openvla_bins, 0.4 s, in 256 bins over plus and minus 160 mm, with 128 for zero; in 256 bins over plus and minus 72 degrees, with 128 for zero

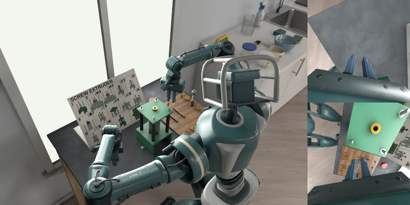R 87 -16 1242, -2 73 68, -94 -24 24, 14. L -185 277 1176, -3 73 69, -13 -68 72, 22. Base. Camera 1090, 2 -73 -68

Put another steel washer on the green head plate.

89 141 66 129 116 117 18 128 128 128 128 128 128 51 128 128 128
